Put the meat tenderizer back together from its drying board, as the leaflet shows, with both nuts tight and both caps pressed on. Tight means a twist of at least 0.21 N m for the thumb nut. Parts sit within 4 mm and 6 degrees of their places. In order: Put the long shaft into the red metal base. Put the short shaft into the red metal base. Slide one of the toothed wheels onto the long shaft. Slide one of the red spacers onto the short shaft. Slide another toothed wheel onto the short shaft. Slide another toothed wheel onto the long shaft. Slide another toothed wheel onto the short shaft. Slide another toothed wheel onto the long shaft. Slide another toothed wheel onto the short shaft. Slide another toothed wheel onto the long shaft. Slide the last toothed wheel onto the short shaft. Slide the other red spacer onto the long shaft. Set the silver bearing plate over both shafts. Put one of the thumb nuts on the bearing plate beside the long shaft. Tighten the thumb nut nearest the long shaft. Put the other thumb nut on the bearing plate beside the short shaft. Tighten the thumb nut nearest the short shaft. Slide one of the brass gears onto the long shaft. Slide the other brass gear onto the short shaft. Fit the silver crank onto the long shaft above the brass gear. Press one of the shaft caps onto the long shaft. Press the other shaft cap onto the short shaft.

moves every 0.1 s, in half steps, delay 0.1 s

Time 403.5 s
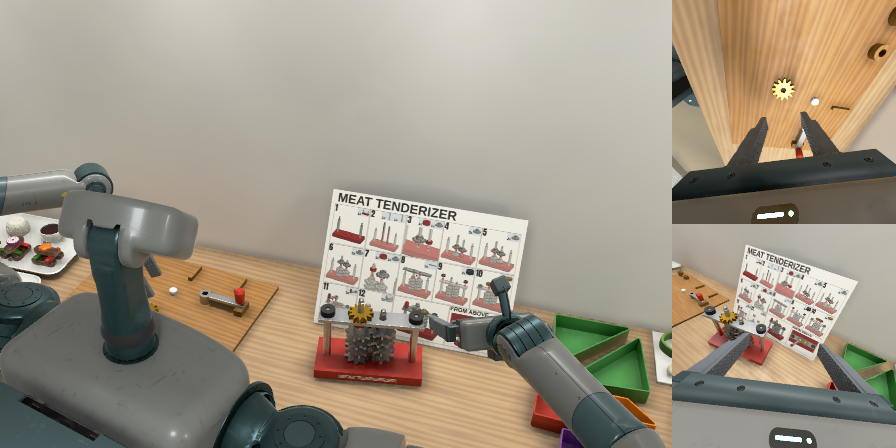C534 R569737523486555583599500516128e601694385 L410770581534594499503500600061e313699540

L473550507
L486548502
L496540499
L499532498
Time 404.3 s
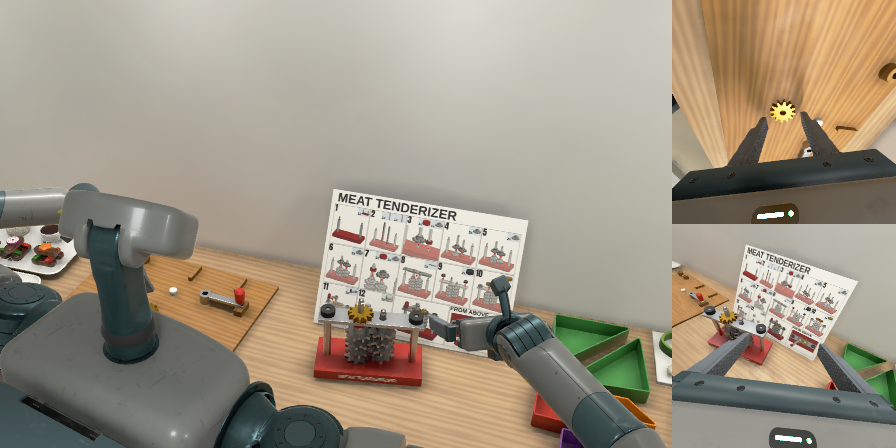C534 R570737523486555583599500516128e601694385 L405782582534594499503500600061e312701538

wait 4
L501498498
hold
hold
hold
L501500498
L501502498
L501508498
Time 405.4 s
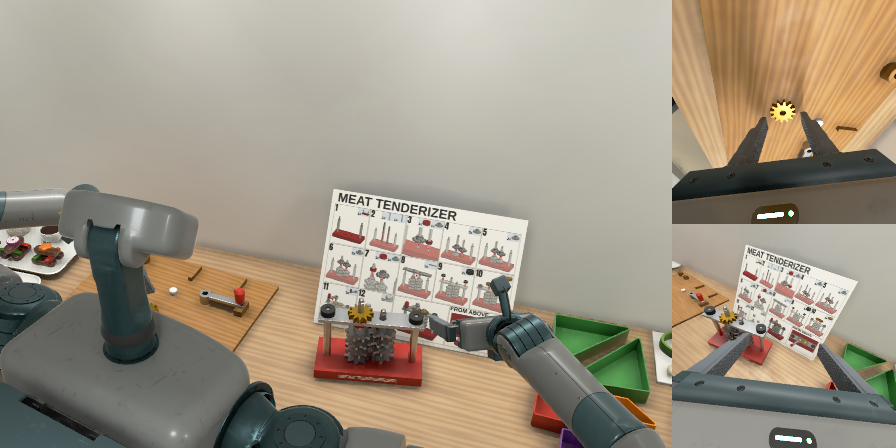C534 R570737523486555583599500516128e601694385 L406782582534594499503500600061e312701538

L501514498
L501522498
L499526496
L499526498
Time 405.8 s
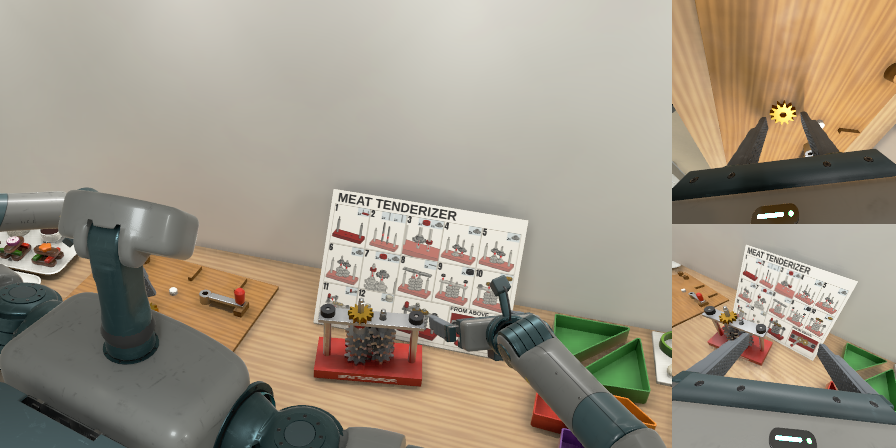C534 R570737523486555583599500516128e601694385 L406785582534594499503500600061e313702538

L499520498
L502514499
L501510498
hold
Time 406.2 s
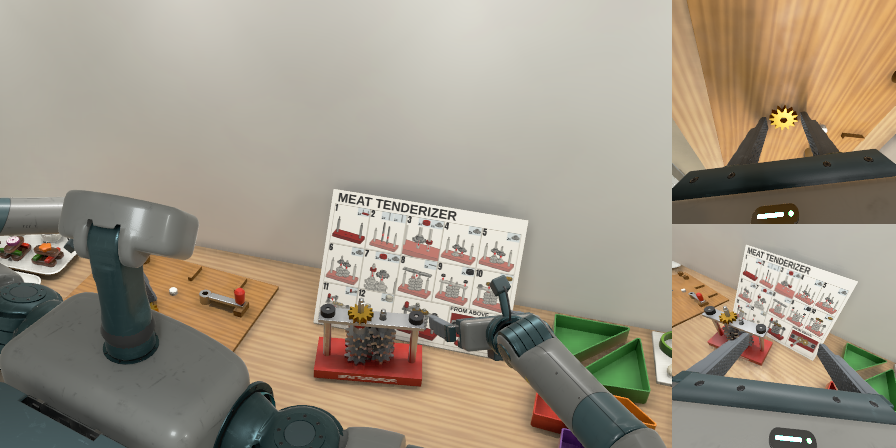C534 R570737523486555583599500516128e601694385 L406788582534594499503500600061e313703539

hold
hold
L499498498500502500460
L499498498500502500460
L499498498500502500460
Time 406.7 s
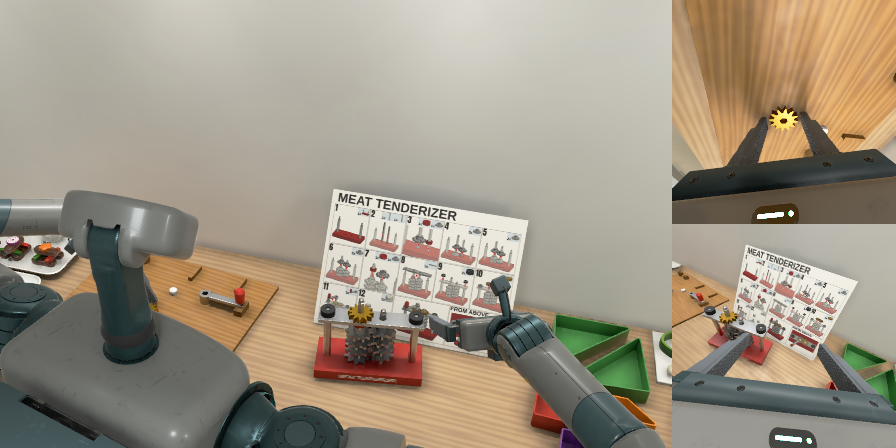C534 R570737523486555583599500516128e601694385 L406789582534594499503500600060e313703539

L499498498500500500490
L499498498500500500490
L499498498500500500490
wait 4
L499496498
L499492498
L499486498
L499476498
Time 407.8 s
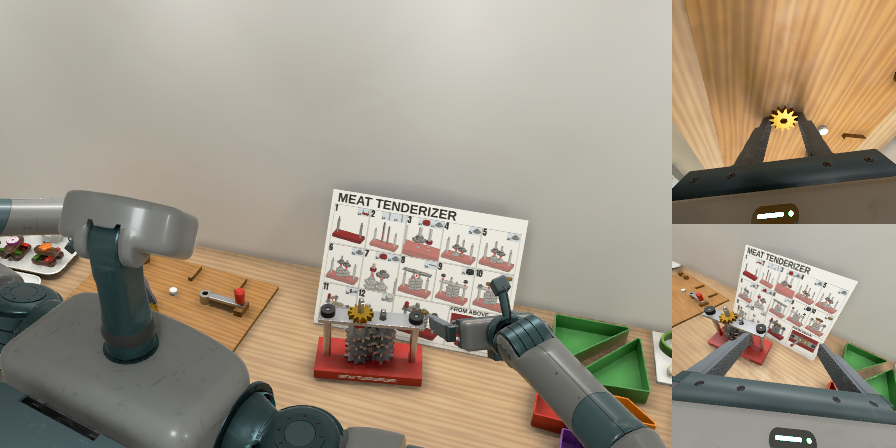C534 R570737523486555583599500516128e601694385 L406789582534594499504500600049e313703539

L499462496
L499448496
L507436494
L519428493
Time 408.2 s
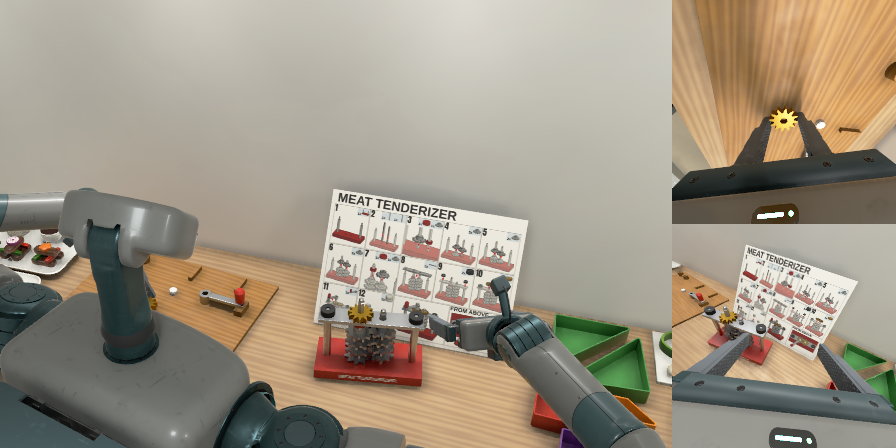C534 R569737523486555583599500516128e601694385 L406783582534594499504500600049e313702538

L534426489e515484517
L550424485
L569428478
L582432474
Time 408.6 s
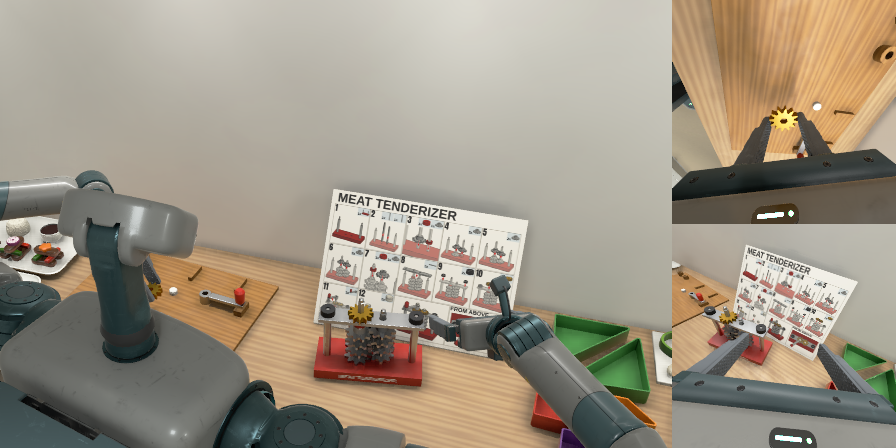C534 R569737523486555583599500516128e601694385 L412772580534594499504500600049e314700540

L596438470500502500500e559490557
L604438470
L614440470
L618440468500502500500
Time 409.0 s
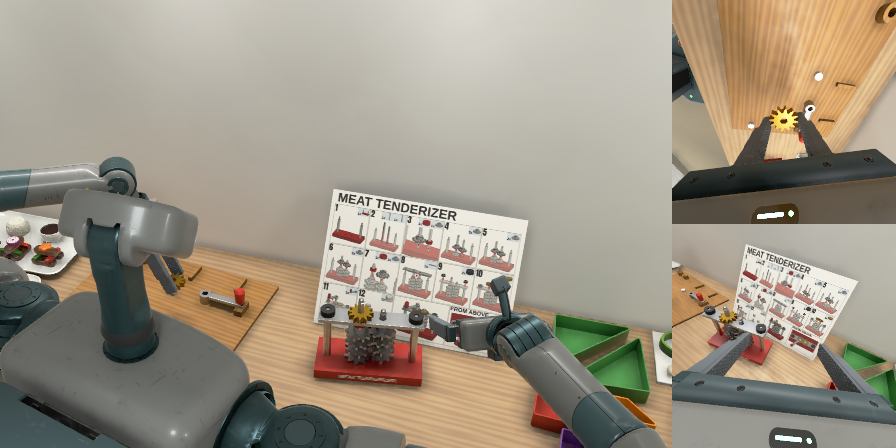C534 R570737523486555583599500516128e601694385 L426762576533594498505500600049e322698547

L620444468e597480567
Re501500504 L617446465499502498500
L617446465501502498500e603474559
Re501506504 L614448463
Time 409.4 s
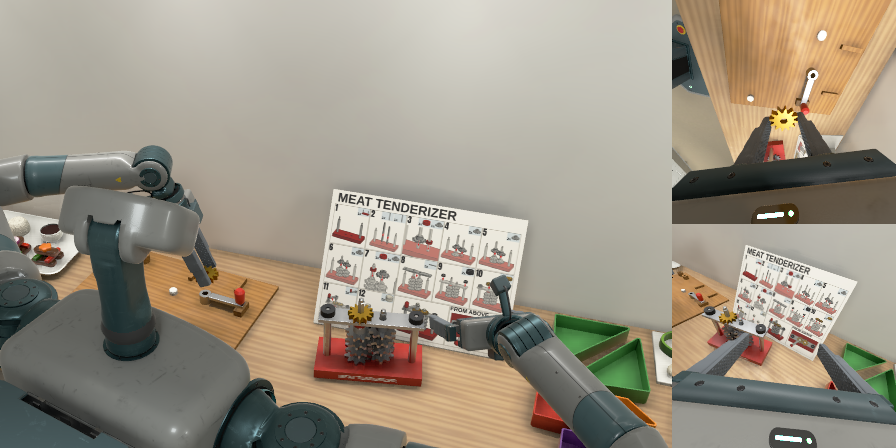C534 R570737523486555583599500516128e601693385 L445754572533594498505500600049e336695558

R498498499 L616448463e615470552
L616448463499502498500
L615446465
L613446468
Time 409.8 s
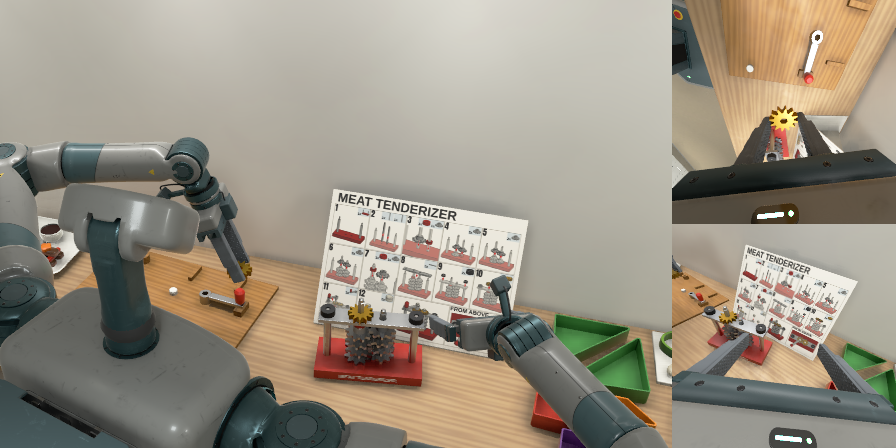C534 R570737523486555583599500516128e601694385 L463746566534594498506500600049e353691566

L613444466500502500500e623462527
L614444463
L613450459502502499500
L611456460
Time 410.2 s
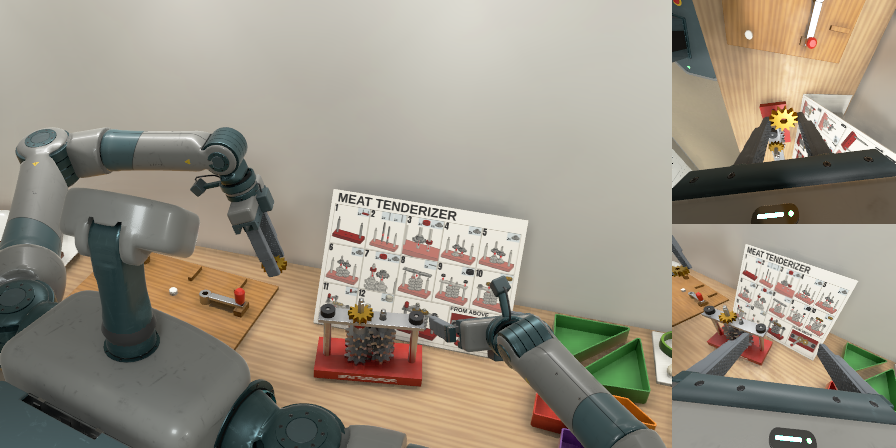C534 R570738523486555583599500516128e601695385 L481738561533594497507500600049e372686571

L609468460501502498500
L609478465
L605484466499502498500
L603488466e611484491
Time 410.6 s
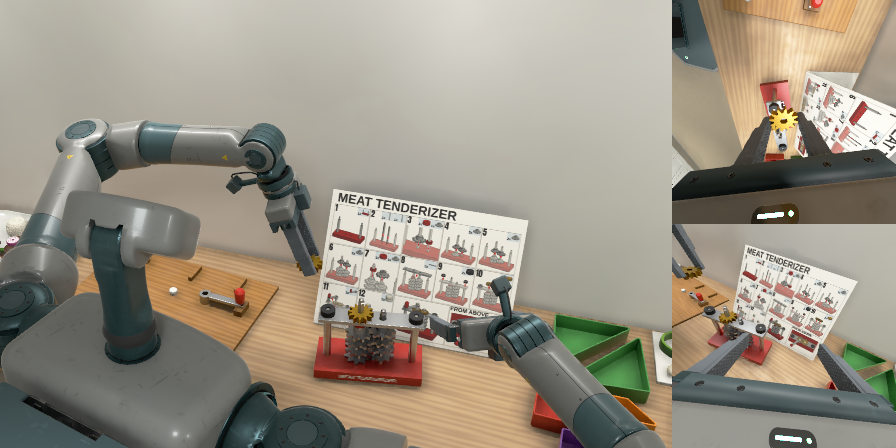C534 R570737523486555583599500516128e601695385 L499733555533594497508500600049e391682573

Re501494504 L603494466
L600498465
L597500468
L590504472
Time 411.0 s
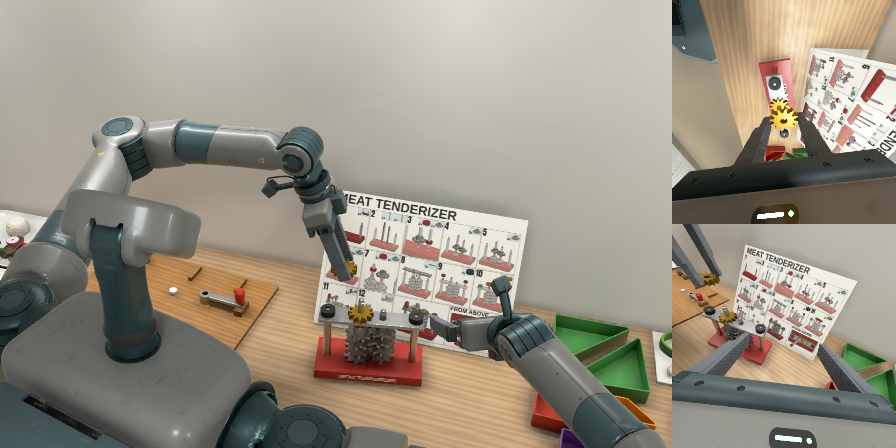C534 R570737523486555583599500516128e601695385 L516733550533594497509500600049e408679571

L583508476
L573516480
L558524484501502498500
L542530487
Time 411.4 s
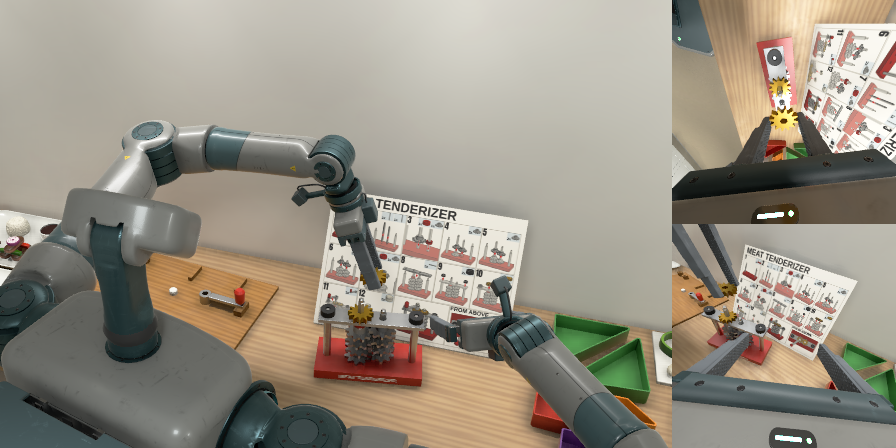C534 R570737523486555583599500516128e601694385 L529735547533594497509500600049e422679568

L525538491
L511546495
L501548498
L498544499
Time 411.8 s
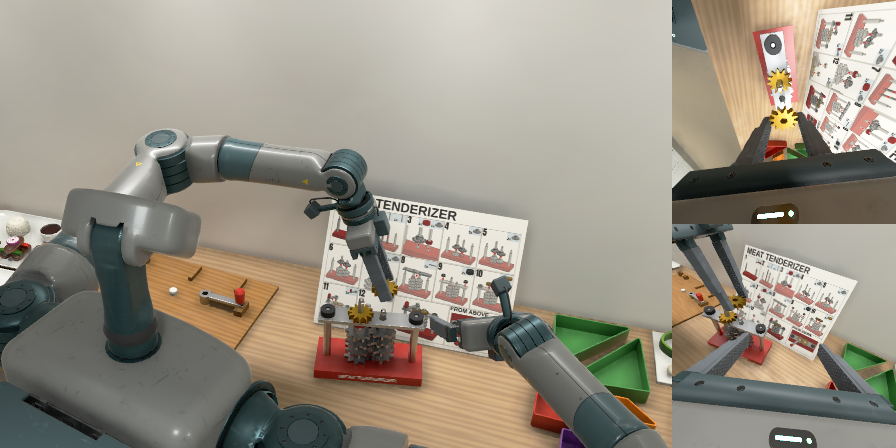C534 R570737523486555583599500516128e601694385 L534741545534594497510500600049e427683567

L496538499
L495530497
L498522499
L498516499
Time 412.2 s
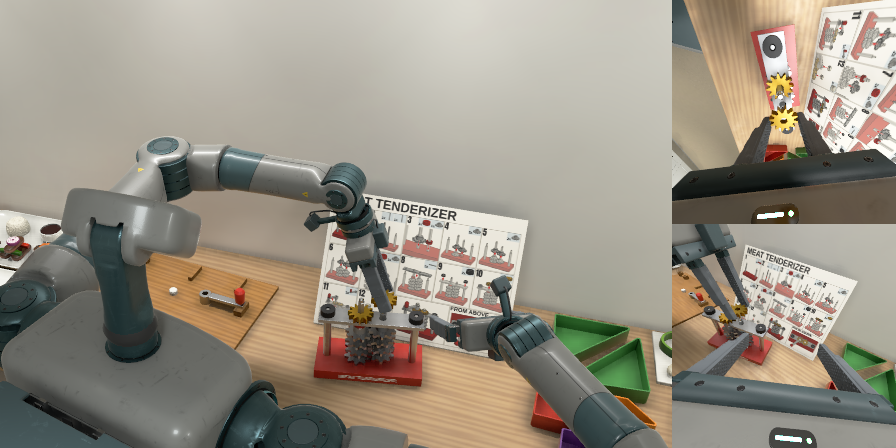C534 R570737523486555583599500516128e601694385 L534748545534594497510500600049e427687567

hold
hold
hold
hold
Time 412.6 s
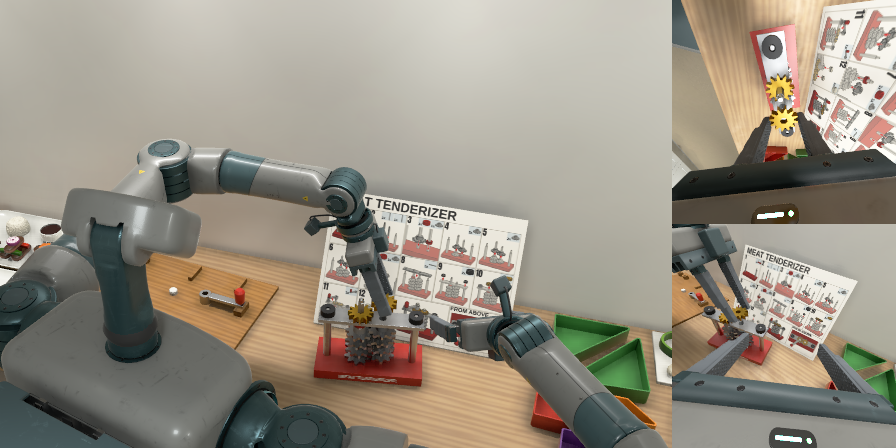C534 R570737523486555583599500516128e601694385 L534749545534594497510500600049e427688567

hold
hold
hold
L494496500
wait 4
L498498499
L498500499
L498502499
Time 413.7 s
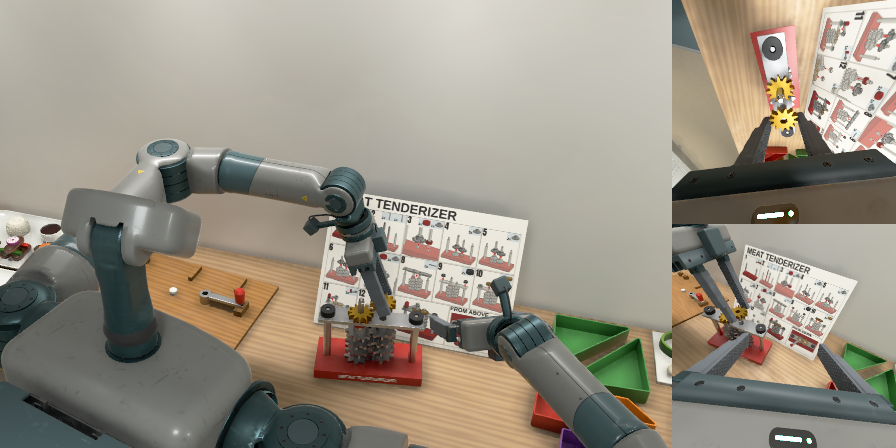C534 R570737523486555583599500516128e601694385 L533749545534594497510500600049e427688568

L498504499
L498506499
L498508499
L498510499
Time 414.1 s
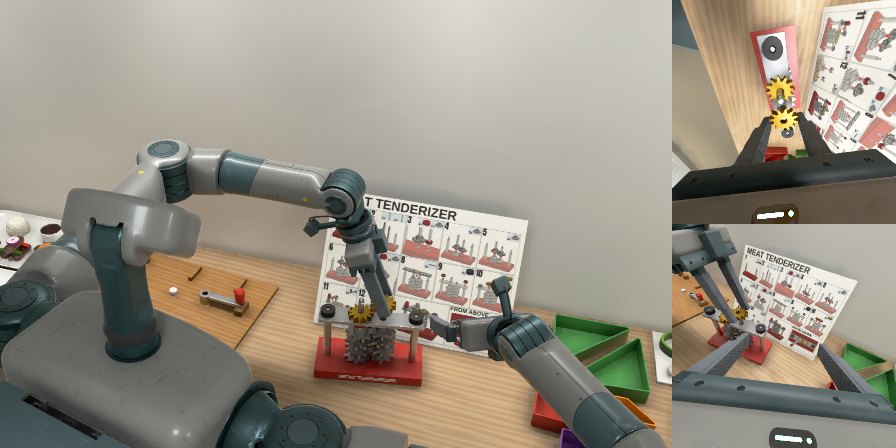C534 R570737523486555583599500516128e601694385 L534750545534594497510500600049e427689568

L500510500
L500512500
L498512501
L498514499
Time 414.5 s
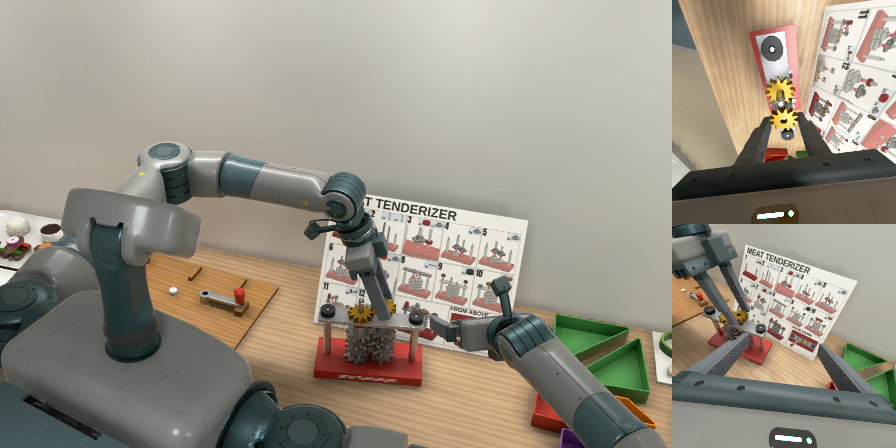C534 R570737523486555583599500516128e601694385 L534752545534594497510500600049e427690568

L496514499
L496512499
L496510499
L498506499
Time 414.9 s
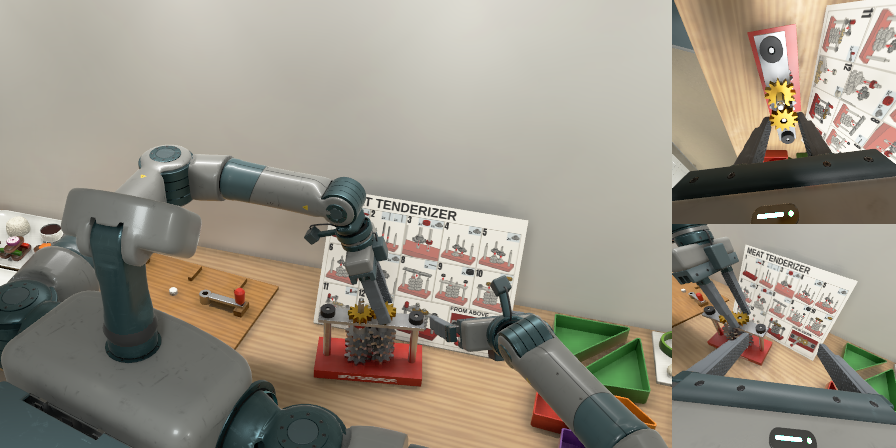C534 R570737523486555583599500516128e601694385 L534755546534594497510500600049e427692568

L498504499
hold
hold
hold
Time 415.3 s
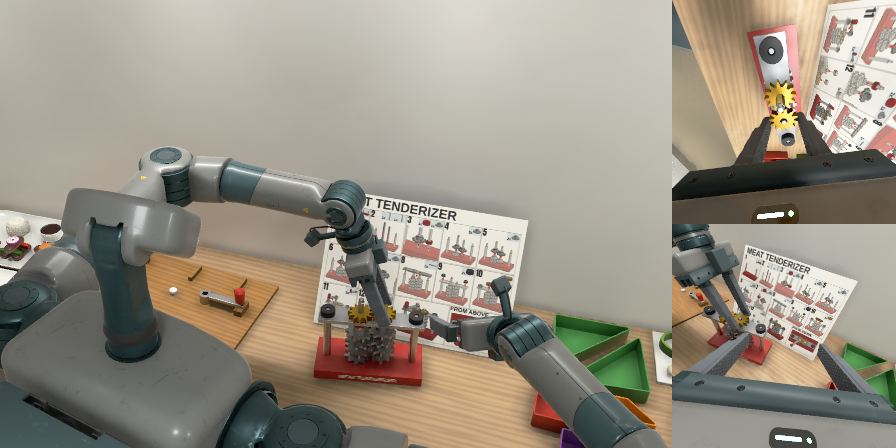C534 R570737523486555583599500516128e601694385 L534756546534594497510500600049e427693568

L496498499
hold
L496502499
L496504499
L498506501
L498506501
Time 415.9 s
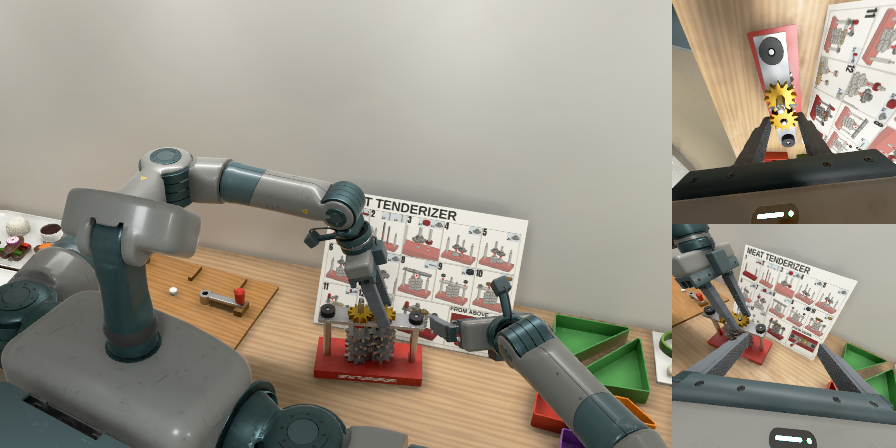C534 R570737523486555583599500516128e601694385 L534757546534594497510500600049e427693568

L498504501
L498504499
hold
hold
L498504499500500500514
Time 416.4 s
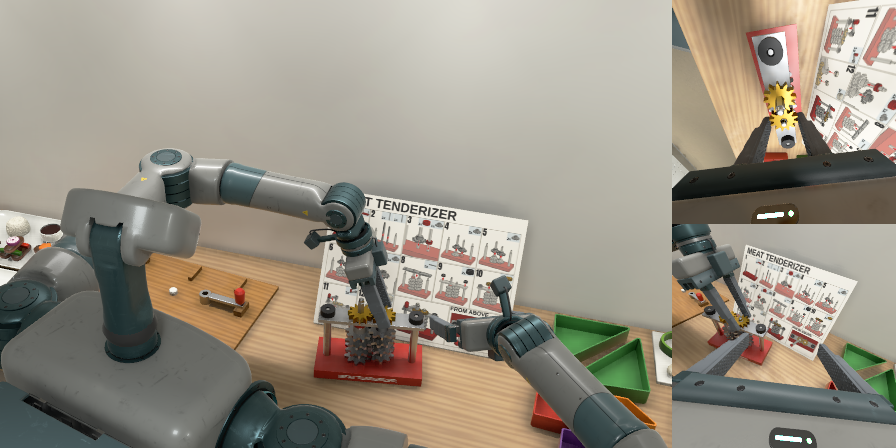C534 R570737523486555583599500516128e601694385 L534758546534594497510500600049e427693568

L498504499500500500512
hold
hold
hold
hold
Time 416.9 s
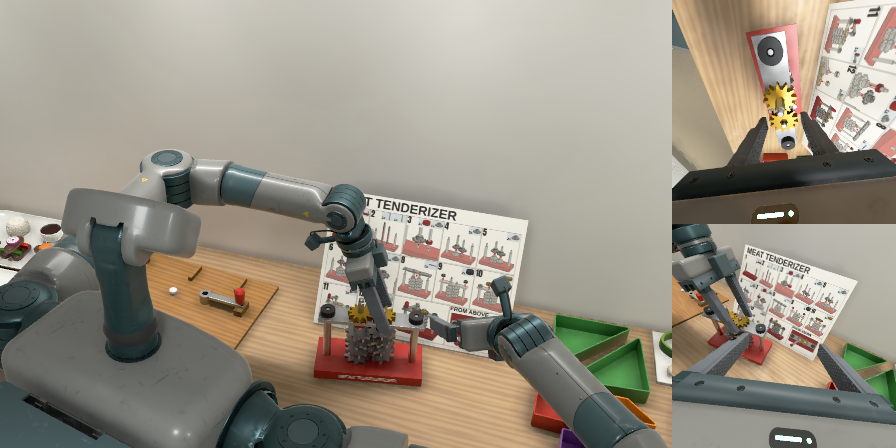C534 R570737523486555583599500516128e601694385 L534758546534594497510500600061e427694568

L498490499
L498484499
L499468498
L498456499
L496438501
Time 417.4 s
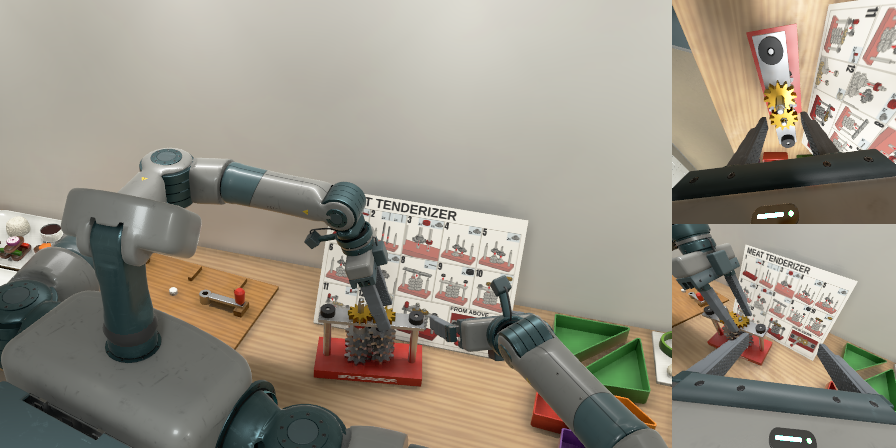C534 R570737523486555583599500516128e601694385 L534757546534594497510500600061e427693568

L493428504
L486420508
L473418509
L456426514500502500500
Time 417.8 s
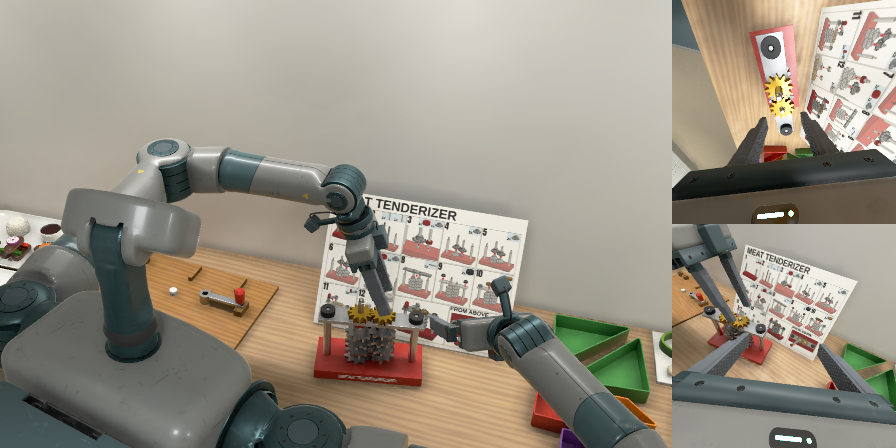C534 R570737523486555583599500516128e601694385 L534747546534594497510500600061e427687568

L439438520500504500500
L421460531500506500500
L407478539499508502500
L396494546498508501500e402504520
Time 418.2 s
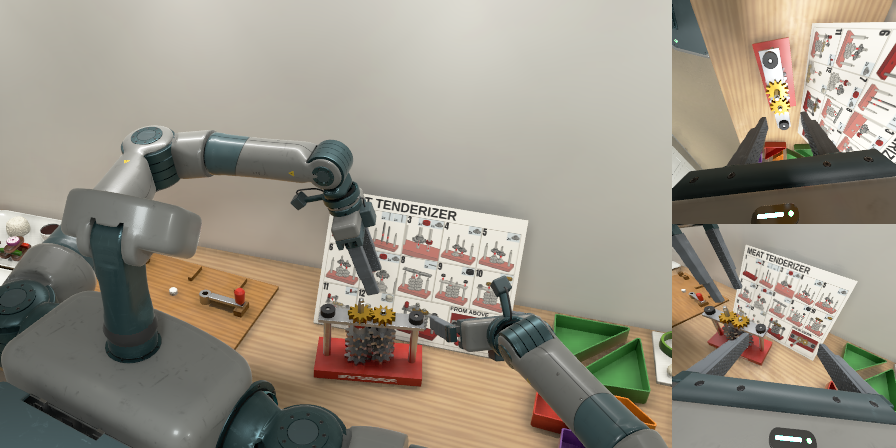C534 R570737523486555583599500516128e601694385 L526737549534594497511499599061e419682569

L389504550498510501500
L386512555500510500500
L385516558500510500500
L384520556501510502500
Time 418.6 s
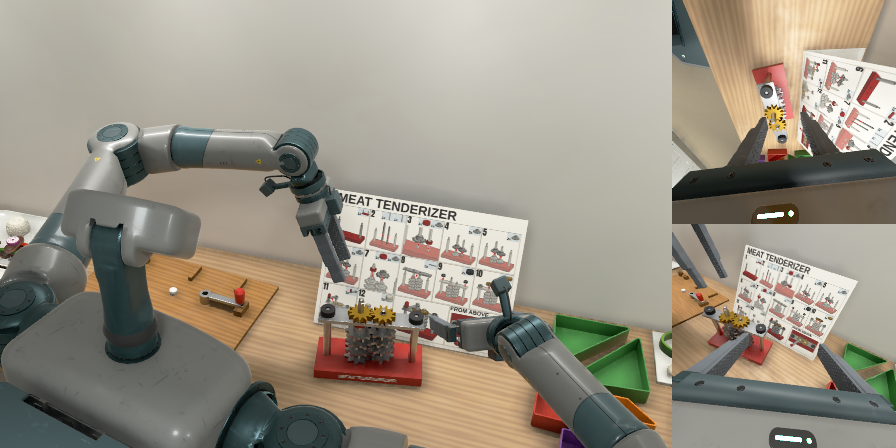C534 R570737523486555583599500516128e601695385 L510737557534594495516500599061e402683572

L386524555501510502500
L388530553501510502500
L389536550500508500500
L391542548500508500500
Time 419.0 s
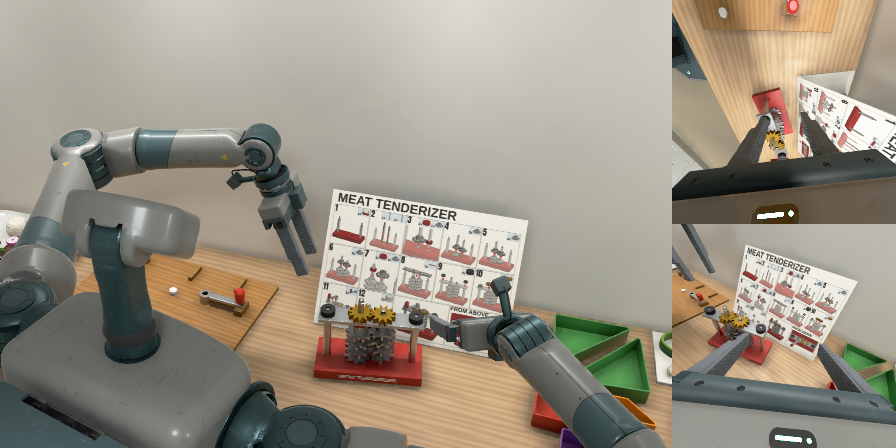C534 R570737523486555583599500516128e601695385 L492740566533594493521499598061e385688573

L391548548498508501500e403530485
Re502498506 L391552548499508502500
L391556548501508502500e409530479
Re502490506 L393552547500508500500
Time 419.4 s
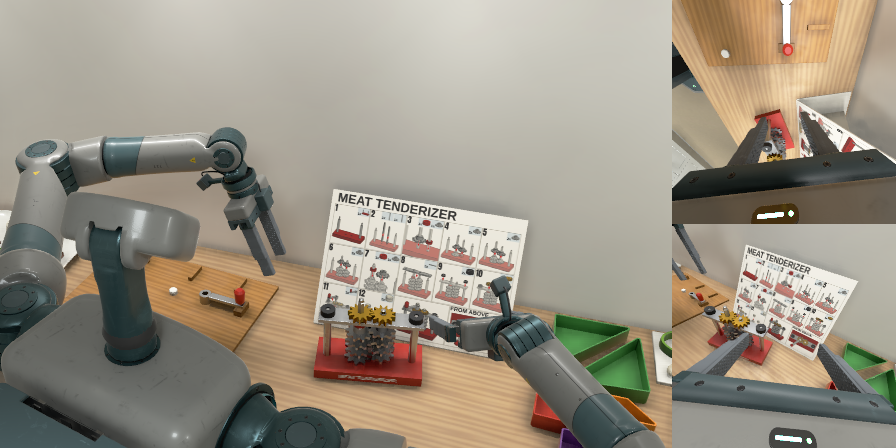C534 R570737523486555583599500516128e601696385 L475748574533594491526500597061e369693571

L391554548500508500500
L391550550500508500500
L391552550500508500500
L396552551500508500500
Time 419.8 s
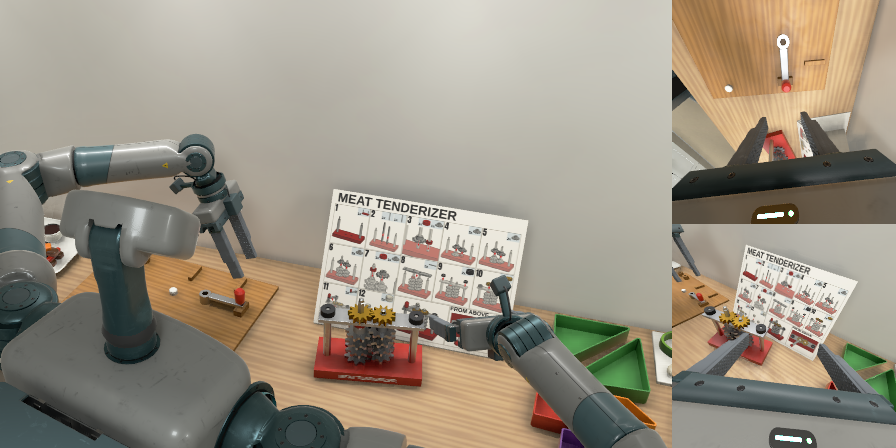C534 R570737523486555583599500516128e601694385 L459756581533594490530500595061e354697567

L401552549501508502500
L414552542501508502500
L430554533
L448554522500504500500
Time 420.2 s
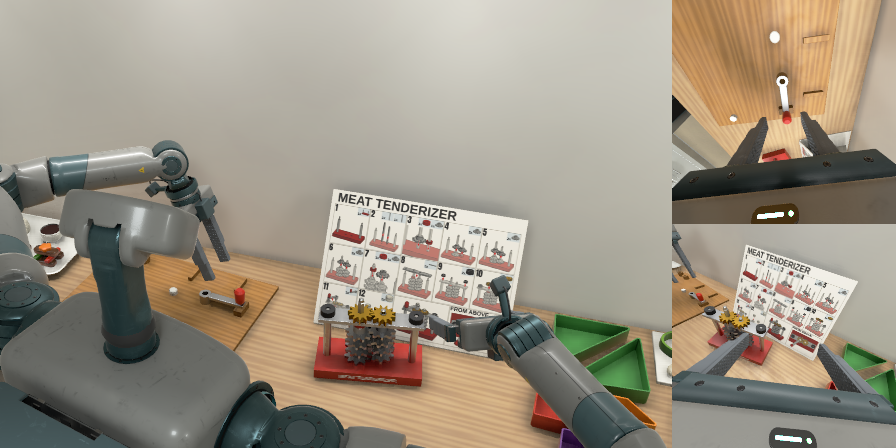C534 R569737523486555583599500516128e601694385 L443764589532594488534500594061e344701562

L465552516
L478550510
L487544506
L494538502
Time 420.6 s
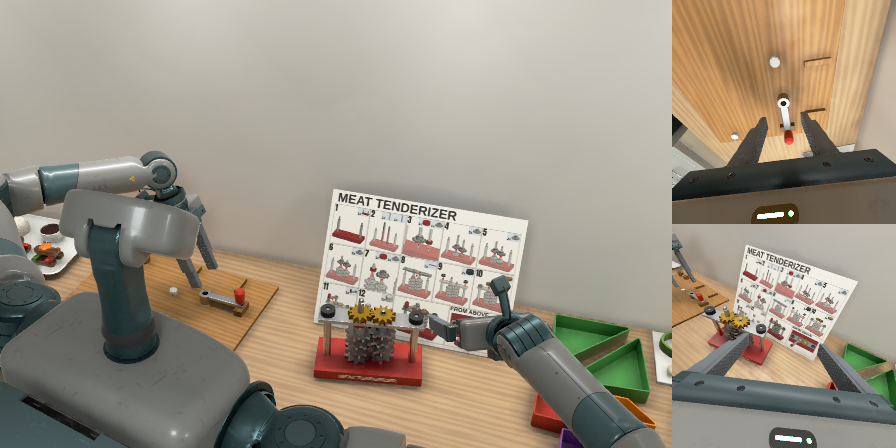C534 R569737523486555583599500516128e601694385 L437773593532594487536500593061e340704560

L498530499
L497522497
L497516497
hold
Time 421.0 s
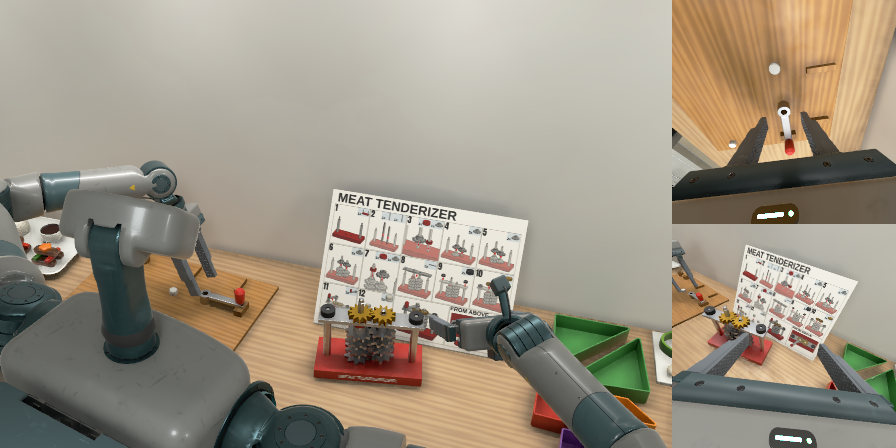C534 R570737523486555583599500516128e601694385 L436779593532594487536500593061e340706560

hold
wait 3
L499498498
L501498498
hold
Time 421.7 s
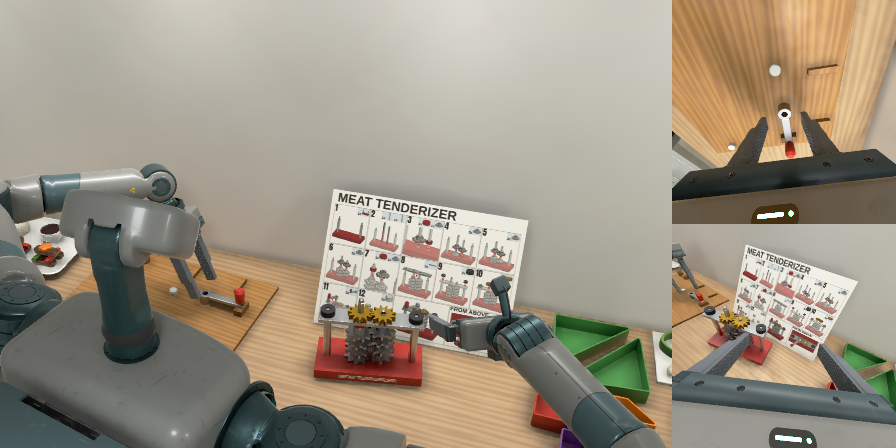C534 R570737523486555583599500516128e601694385 L436780593532594488536500593061e340707560

hold
hold
hold
L499500498500500500478
L501502498
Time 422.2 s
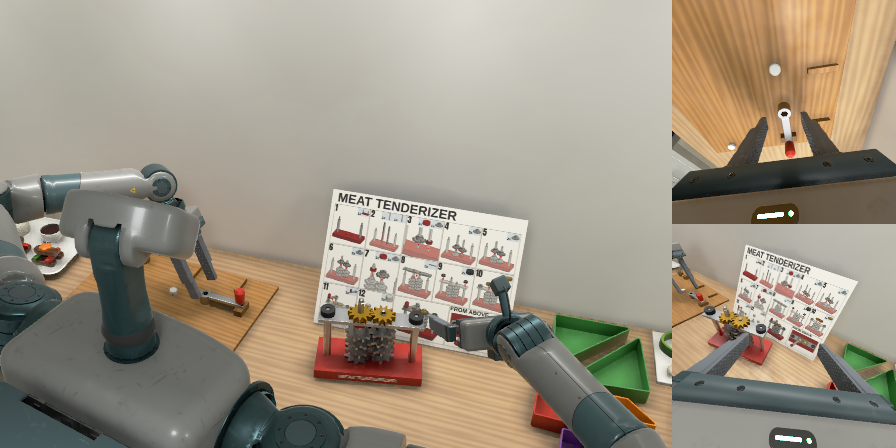C534 R570737523486555583599500516128e601694385 L436780593532594488536500593061e341707560

L501506498
L504512499
L502518499
L502522499
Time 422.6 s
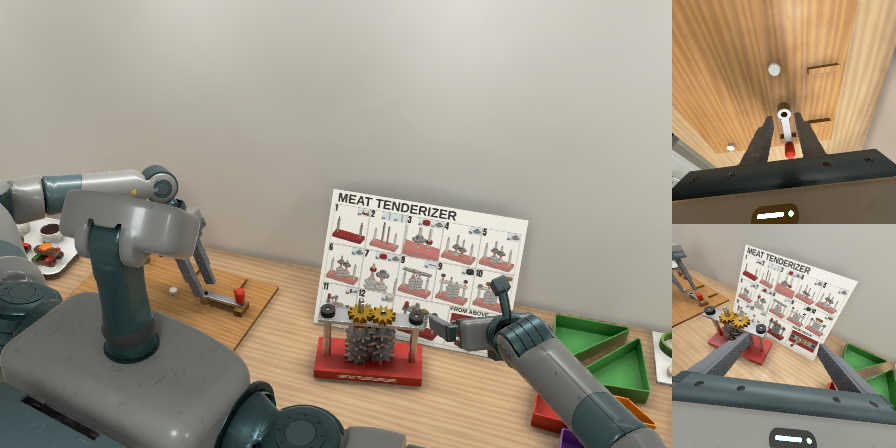C534 R570737523486555583599500516128e601694385 L437781593532594487536500593039e341707560

L501524498
L503524497
L506522498
L504518499
